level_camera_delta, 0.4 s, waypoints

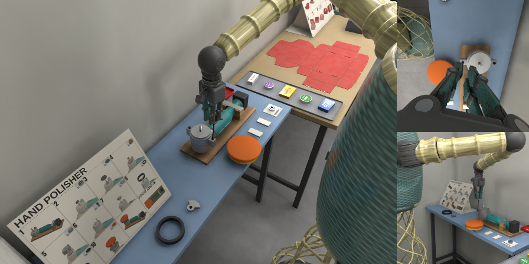R 22 713 794, 0 100 0, -62 0 78, 16. Base. Camera 929, -3 71 71, 100 4 0

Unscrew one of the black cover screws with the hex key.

R500510501500536500500
